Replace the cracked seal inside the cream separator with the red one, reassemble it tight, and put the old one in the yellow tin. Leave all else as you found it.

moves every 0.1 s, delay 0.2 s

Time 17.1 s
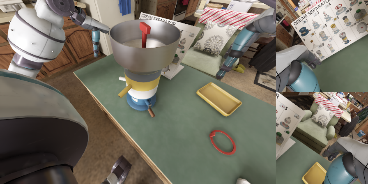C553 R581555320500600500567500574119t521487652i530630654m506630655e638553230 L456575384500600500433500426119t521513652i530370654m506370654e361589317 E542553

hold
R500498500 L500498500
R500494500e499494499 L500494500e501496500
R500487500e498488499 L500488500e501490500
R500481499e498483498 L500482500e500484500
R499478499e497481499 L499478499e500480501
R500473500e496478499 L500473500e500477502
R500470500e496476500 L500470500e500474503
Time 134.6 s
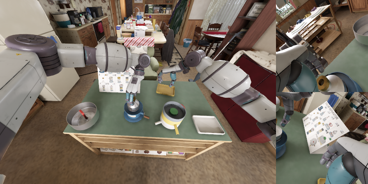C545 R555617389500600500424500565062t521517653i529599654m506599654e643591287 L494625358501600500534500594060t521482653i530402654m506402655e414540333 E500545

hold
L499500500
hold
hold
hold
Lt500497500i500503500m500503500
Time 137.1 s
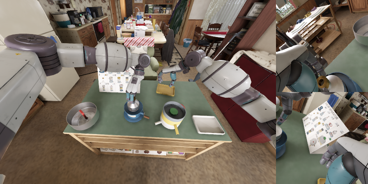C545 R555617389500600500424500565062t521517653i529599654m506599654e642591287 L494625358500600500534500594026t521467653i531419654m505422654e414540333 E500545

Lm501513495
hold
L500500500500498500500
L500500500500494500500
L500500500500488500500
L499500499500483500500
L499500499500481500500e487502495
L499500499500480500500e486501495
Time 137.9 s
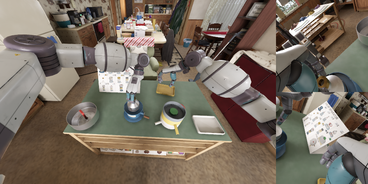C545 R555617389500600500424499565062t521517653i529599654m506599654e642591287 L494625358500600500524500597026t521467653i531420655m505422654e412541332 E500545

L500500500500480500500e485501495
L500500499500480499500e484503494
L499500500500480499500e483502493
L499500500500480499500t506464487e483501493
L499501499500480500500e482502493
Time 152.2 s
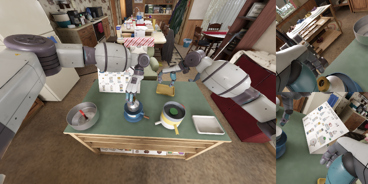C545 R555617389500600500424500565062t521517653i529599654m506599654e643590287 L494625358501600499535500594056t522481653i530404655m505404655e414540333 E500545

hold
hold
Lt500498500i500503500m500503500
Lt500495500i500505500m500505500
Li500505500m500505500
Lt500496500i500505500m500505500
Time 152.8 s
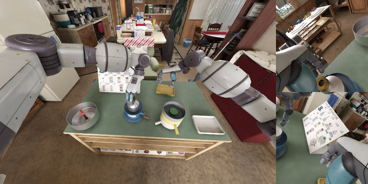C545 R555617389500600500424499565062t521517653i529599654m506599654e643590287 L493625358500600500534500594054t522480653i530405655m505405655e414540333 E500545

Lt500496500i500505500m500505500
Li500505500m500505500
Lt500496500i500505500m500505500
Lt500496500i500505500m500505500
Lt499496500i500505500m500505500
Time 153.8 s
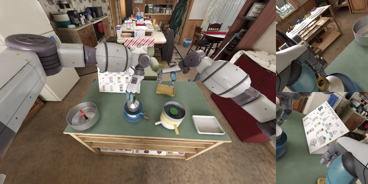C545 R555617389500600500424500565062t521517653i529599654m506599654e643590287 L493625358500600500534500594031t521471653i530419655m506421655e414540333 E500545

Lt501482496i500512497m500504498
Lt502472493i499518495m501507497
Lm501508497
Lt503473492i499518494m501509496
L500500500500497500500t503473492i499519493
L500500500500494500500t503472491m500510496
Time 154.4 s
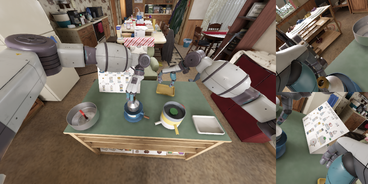C545 R555617389500600500424500565062t521517653i529599654m506599654e643590287 L493625358500600500535500594027t521468653i530421655m506422654e414540333 E500545

L500500500500488500500t503471491i499520493
L500500500500484500500
L500499500500481500500t503470491e486501496
L499499499500481499500i500521492m501510496e485500495
L499499499500480499500t503468490i500522492e483500494
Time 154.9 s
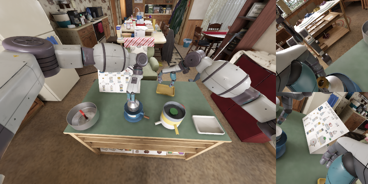C545 R555617389500600500424499565062t521517653i529599654m506599654e643590287 L493625358500600500514500599026t521468653i530421655m505422654e411541332 E500545

L499499499500480499500t504464487i499524491m501512495
L499500499500480500500
L499499500500481500500
L499499500500480499500t505464488e483500492
L500499500500480499500e482498492
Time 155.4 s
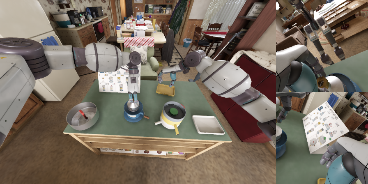C545 R555617389500600500424499565062t521517653i529599654m506599654e643590286 L493625358499600500480500598026t520468653i529421654m505422654e403542329 E500545

L499499500500480499500e482498492
L500499499500481500500
L499499500500480500500
L499499499500480499500
L499499499500480499500e480498489
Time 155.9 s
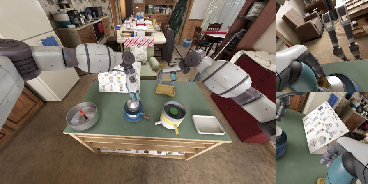C545 R555616389500600500424499565062t521517653i529599654m506599654e643590286 L493625357499600500449500586026t521468653i529421655m505422654e395541325 E500545

L499499499500481499500e482496489
L499499499500481500500e482495489
L499499499501480499500e481496488
L499499499501480499500e481496488
L499499499500480499500e483495488
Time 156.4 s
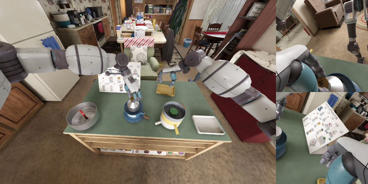C545 R555617389499600500424500565062t521517653i529599654m506599654e643590286 L493625357500600500423500564026t521468653i529421655m505422654e386540320 E500545

L499499499500480500500
L499499499500481500500
L499499499500481500500
L499499499501480499500e487489490
L499499499501480499500e489485490
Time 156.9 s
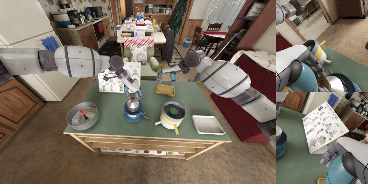C545 R555617389499600500424499565062t521517653i529599654m506599654e642590287 L494625357500600499406500534026t521468653i529421655m505422654e379538316 E500545

L499499499501480500500
L499498499500481500500
L500499499500481500500
L499498499500480500500e498475494
L499498499501480501500
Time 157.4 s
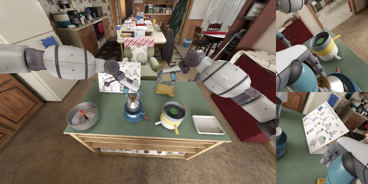C545 R555617389500600500424500565062t521517653i529599654m506599654e643590287 L494625357500600499400500501026t521468653i529421655m505422654e375531312 E500545

L499498499501480501500e504470496
L500498499501481500500e502477496
L500498499500481500500e502484497
L500498498500481500500e499493497
L500497499500480501500e494503496
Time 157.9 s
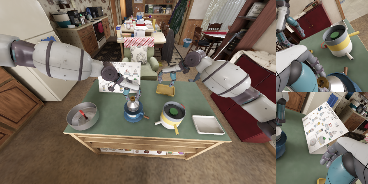C545 R555617389500600500424500565062t521517653i529599654m506599654e643591286 L494625357500600499405500467026t521468653i529421655m505422654e376519310 E500545

L500499498501480501500e490519497
L500499499501480501500e489522497
L499499500501480500500
L499498501500480501500
L500500500500480501500t503464488
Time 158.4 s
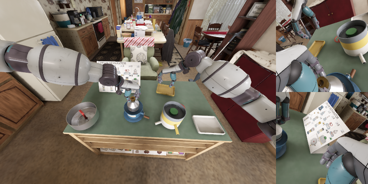C545 R555616389499600500424499565062t521517653i529599654m506599654e643590286 L494624357500600500422500438026t521468653i529421655m505423654e372526308 E500545

L500499500500480501500
L499498499501481501500e504508505
L499498500501481501500e506505506
L500498500500480501500e509505508
L501498500500480501500e512504510
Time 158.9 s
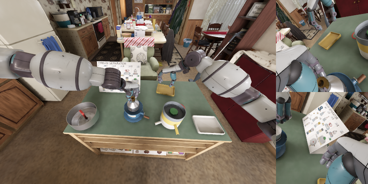C545 R555617388500600500424500565062t521517653i529599654m506599654e643590286 L494624357501600500447500415026t521468653i529421655m505423654e373531310 E500545

L501499499500480501500e513504512
L501499499500480501500e514503512
L500499500500480501500e516502512
L500499500500481501500
L500499499500481501500
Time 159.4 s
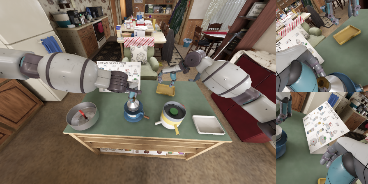C545 R555616389500600500424499565062t521517653i529599654m506599654e643590286 L494624357501600500479500402026t521468653i529421655m505422654e378534314 E500545

L501498499500480501500
L501498499500480501500e522500514
L501498500499480502500
L501498500499480502500
L501498499500480501500
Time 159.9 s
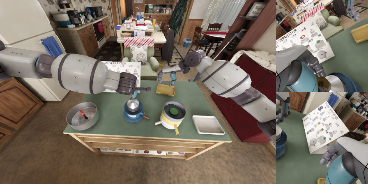C545 R555617389500600500424500565062t521517653i529599654m506599654e643590286 L494624357501600500512500401026t521468653i529421655m505422654e387536320 E500545

L500498499500480501500e520502511
L500498500500481501500e523494511
L500498500499481501500e523492511
L501498500499480501500e521498511
L501498500499480501500e519503510
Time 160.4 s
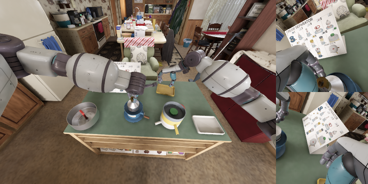C545 R555617389500600500424500565062t521517653i529599654m506599654e643590287 L494625358501600500545500411025t521468653i529421655m505422654e397536326 E500545

L500498500500480501500e518505509
L500498500500481501500e517506508
L500498499500483501500e515503506
L500498499499487501500e513496505
L500498499499492500500e509493503
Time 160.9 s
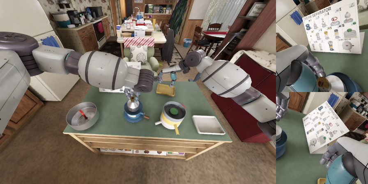C545 R555617389500600500424500565062t521517653i529599654m506599654e643590286 L494624358500600500571500430025t521468653i529421655m505422654e405538330 E500545

hold
L500498500500499500500
Lt502465488m501511496
hold
hold
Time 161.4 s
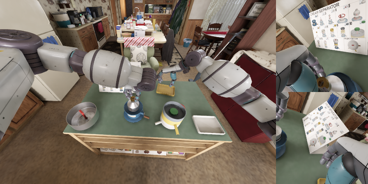C545 R555616389500600500424500565062t521517653i529599654m506599654e643590286 L494624358500600500576500435026t521468653i529421655m505422654e407537330 E500545

hold
L501499500
L501500500
L500500501
L500500501
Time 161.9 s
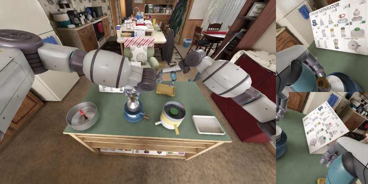C545 R555616389500600500424500565062t521517653i529599654m506599654e643590286 L494624358500600500576500435026t520468653i529421655m505422655e407537330 E500545

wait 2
Lt503469490i500522492
Lt501485496i500510497m501505498
Lt500501500i499500500m500499500
Li500499500
Lm500499500
Lt500500499i500500499m500499500
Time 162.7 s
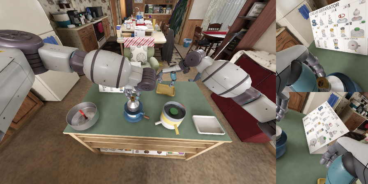C545 R555616389500600500424500565062t521517653i529599654m506599654e643590286 L494624358500600500576500435030t520470653i529419655m505420655e407537330 E500545

Lt500501500i500499500m500498500
Lt500505500i500495500m500494500
Lt501507500i500490500m501489499
Lt501508500i500486499m501488499
Lt501508500i500488500m501489500
Lt501504500i500494500m500494500
hold
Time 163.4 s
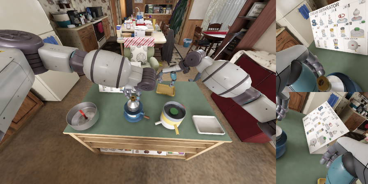C545 R555616389500600500424500565062t521517653i529599654m506599654e643590287 L494624358500600500576500435050t520477653i529407654m505408654e407537331 E500545

Li500501500
hold
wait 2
L500500500500509500500
L500500500500520500500
L499500499500533500500e474487487
